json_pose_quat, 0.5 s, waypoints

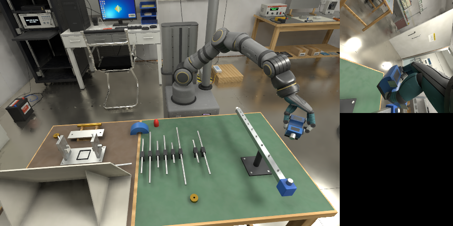R 558 304 204, 31 -18 -93, 62 79 5, 34, tips 13 15 105, 18 61 105, 3 62 105. Base. Camera 1006 -143 637, -80 5 -60, 8 100 -2
{"arm": {"position": [0.558, 0.304, 0.204], "rotation": [0.179, 0.326, 0.928, -0.033], "gripper": 0.034, "thumb": [0.013, 0.015, 0.105], "index": [0.018, 0.061, 0.105], "middle": [0.003, 0.062, 0.105]}, "base": [0.000, 0.000, 0.000]}

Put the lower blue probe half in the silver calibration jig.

{"arm": {"position": [0.531, 0.144, 0.193], "rotation": [0.163, 0.593, 0.784, -0.088], "gripper": 0.019, "thumb": [0.015, 0.043, 0.096], "index": [0.017, 0.043, 0.100], "middle": [0.003, 0.051, 0.102]}}
